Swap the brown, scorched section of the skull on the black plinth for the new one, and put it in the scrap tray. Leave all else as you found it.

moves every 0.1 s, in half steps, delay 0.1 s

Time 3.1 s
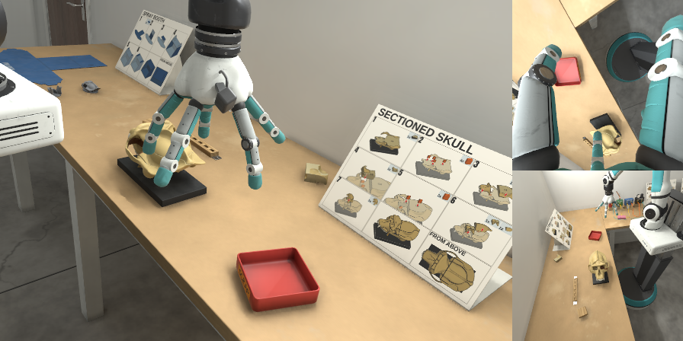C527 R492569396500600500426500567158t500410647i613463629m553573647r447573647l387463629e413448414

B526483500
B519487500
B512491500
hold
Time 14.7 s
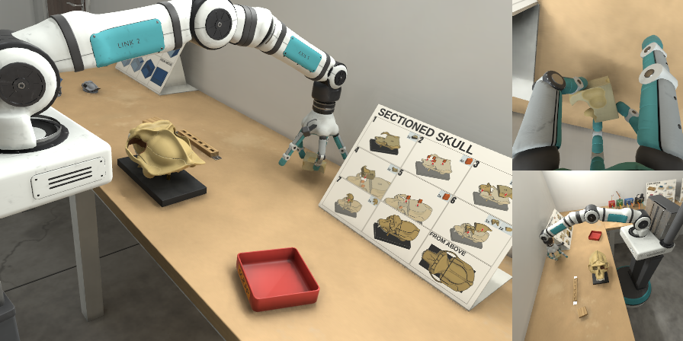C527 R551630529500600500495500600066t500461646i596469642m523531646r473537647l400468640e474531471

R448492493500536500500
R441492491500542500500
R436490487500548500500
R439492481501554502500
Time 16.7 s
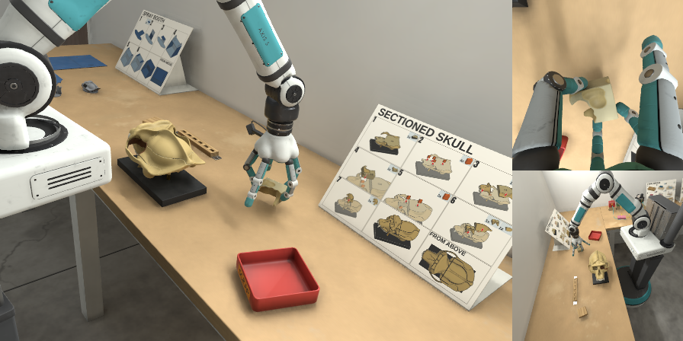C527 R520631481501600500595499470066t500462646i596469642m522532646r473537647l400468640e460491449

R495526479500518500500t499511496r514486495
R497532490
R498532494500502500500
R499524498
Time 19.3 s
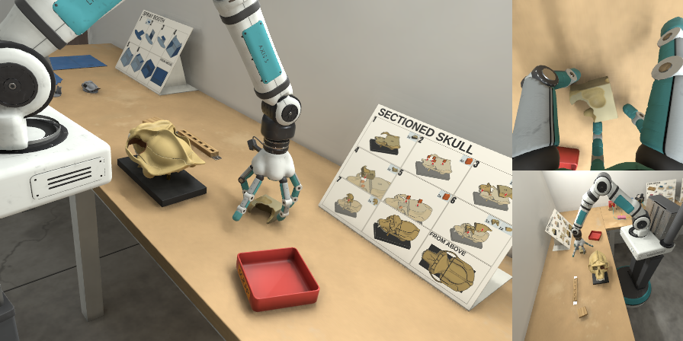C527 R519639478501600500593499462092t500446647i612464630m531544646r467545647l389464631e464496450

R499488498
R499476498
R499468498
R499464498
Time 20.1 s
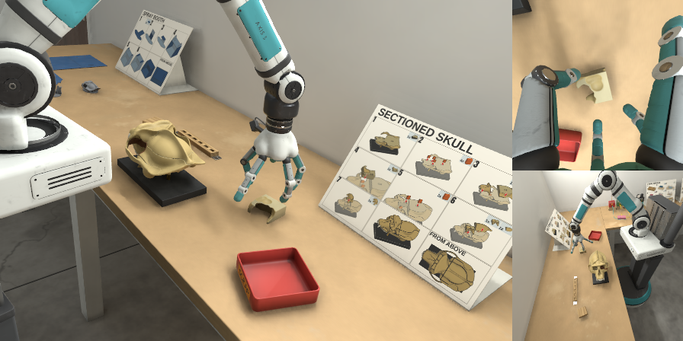C527 R519625478501600500593499462092t500446647i612463629m531544646r468544647l387463629e458489447

R499420498
R499428498
R500444500
R500458500
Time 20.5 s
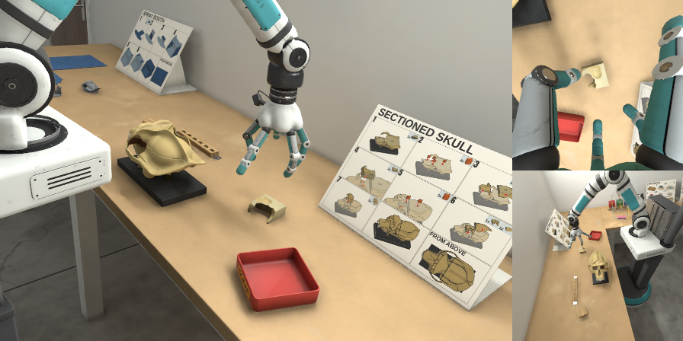C527 R519607478501600500593499462092t500446647i612463629m531544646r468544647l387463629e448480442

R499478498
R500492497
hold
hold
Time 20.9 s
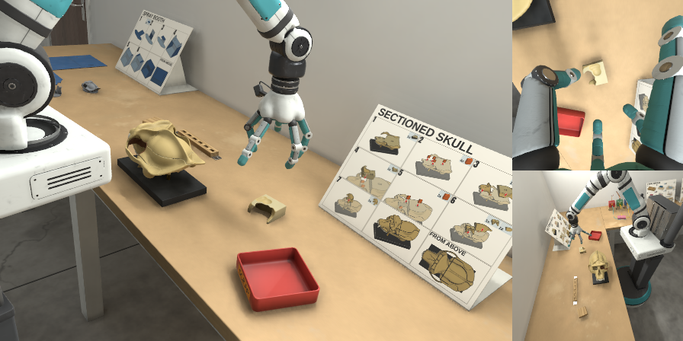C527 R520604478501600500593499462092t500446647i612463629m531544646r468544647l387463629e447480441

R499494498
R499488498
R499486498
R499488498
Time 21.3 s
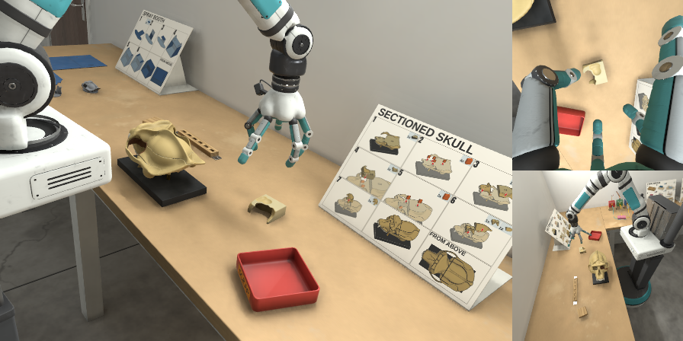C527 R520603478501600500593499462092t500446647i612463629m531544646r468544647l387463629e446479441

R499492498
hold
hold
B499500500
B492502500
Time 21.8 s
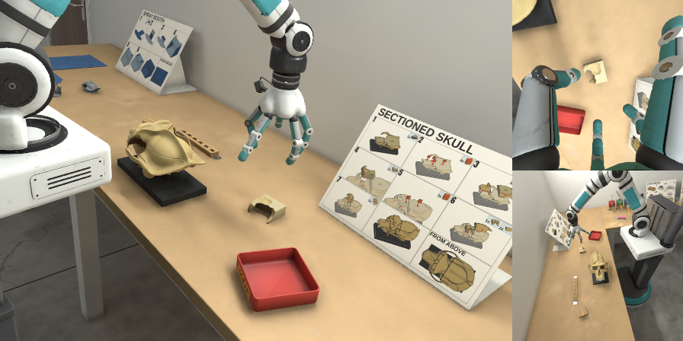C527 R520602478501600500593499462092t500446647i612463629m531544646r468544647l387463629e446479440

B478506500
B463509500
B452512500
B447513500
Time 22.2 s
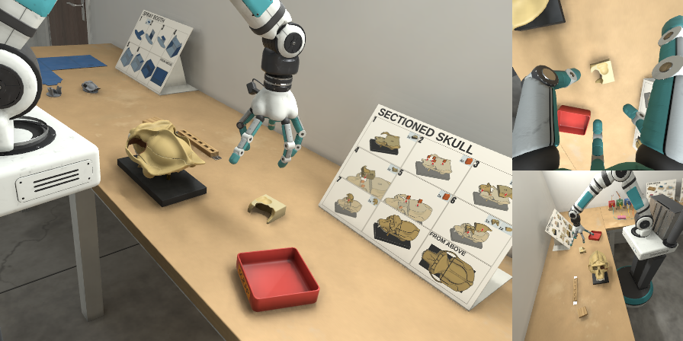C527 R510602472501600500593499462092t500446647i612463629m531544646r468544647l387463629e433478432

B449513500
B456511500
B467508500
B482504500
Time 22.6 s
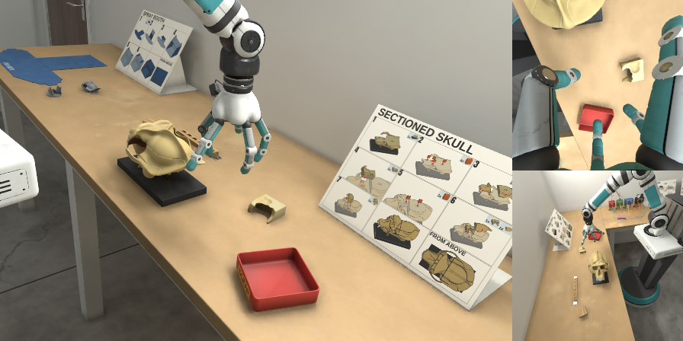C527 R493601461501600500593499462092t500446647i612463629m531544646r468544647l387463629e420479423

hold
hold
hold
hold
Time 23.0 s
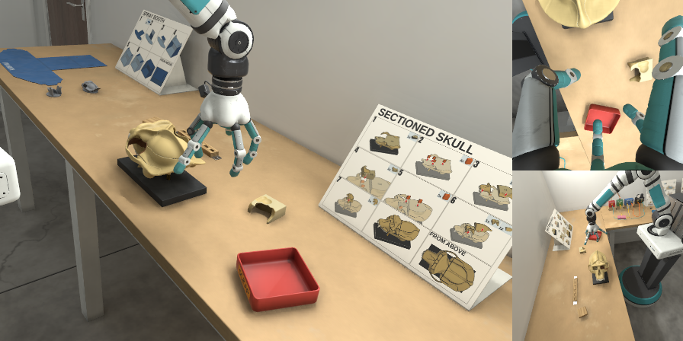C527 R490602458501600500593499462092t500446647i612463629m531544646r468544647l387463629e416479421

hold
R491494502500496500500
R487494509499490498500
R480490517499482498500
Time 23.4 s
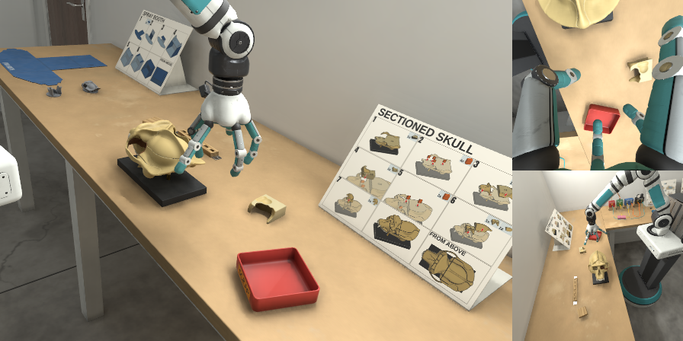C527 R489601459501600500593499464092t500446647i612463629m531544646r468544647l387463629e415479421

R471486521499478498500
R463480527498472497500
R458478534496466498500
R456478538496464498500
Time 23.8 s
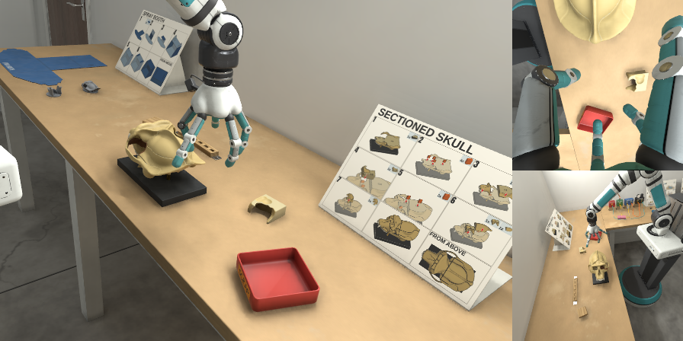C527 R483598465503600499598497482092t500446647i612463629m531544646r468544647l387463629e410476422

R456478538496464498500
R456478538496464498500
R454482536496464498500
R454486536496462498500
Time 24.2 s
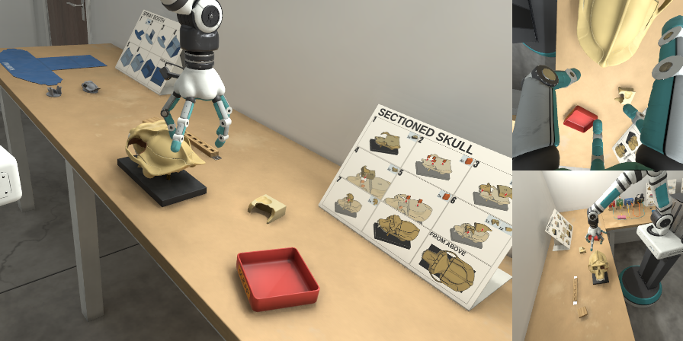C527 R474594472505600497600495507092t500446647i612463629m531544646r468544647l387463629e405474422

R456488538496462501500
R456492538496464501500
R456494538494464499500
R454496536494462499500
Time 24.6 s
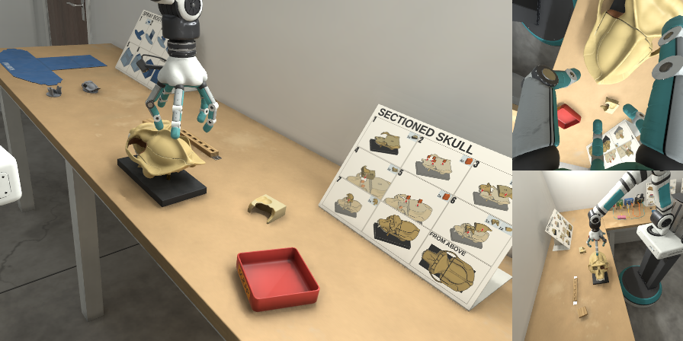C527 R464592482508600494592495538092t500446647i612463629m531544646r468544647l387463629e399473425

R454496536494462499500
R456498538494464499500
R456498538494464499500
R456498538496464501500
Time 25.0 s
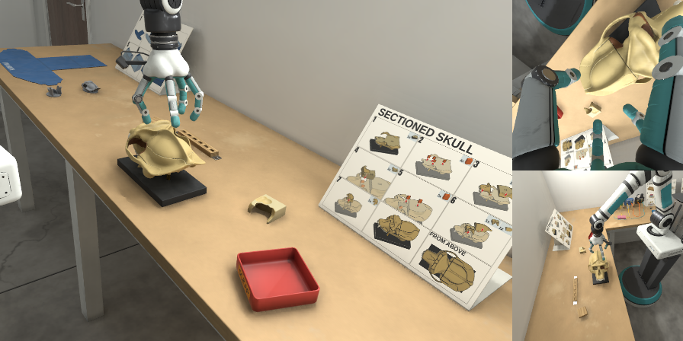C527 R454592491511599492578497562092t500446647i612463629m531544646r468544647l387463629e396474428

R454498536494464502500
R458500534493466500500
R461500531493468500500
R467498526496472501500
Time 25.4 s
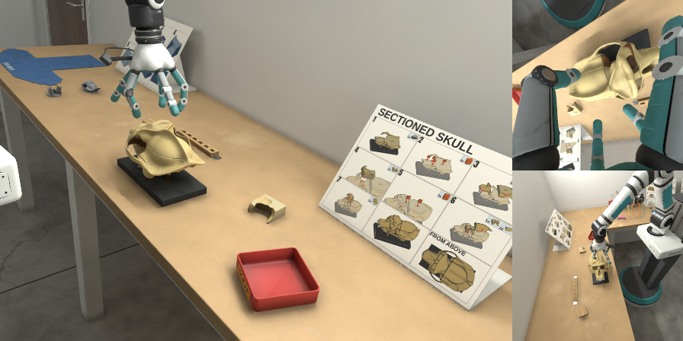C527 R445592498513599490561500579092t500446647i612463629m531544646r468544647l387463629e394474431

R475498521497478502500
R484498512498486501500
R491498504500492500500
R496498501500496500500
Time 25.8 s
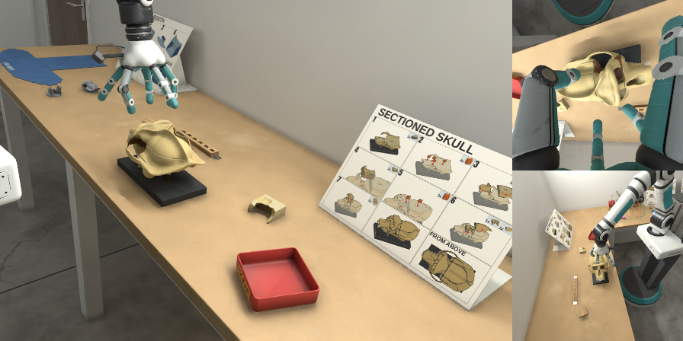C527 R440592504514598489547503588092t500446647i612463629m531544646r468544647l387463629e393475434

R497498500
hold
hold
hold
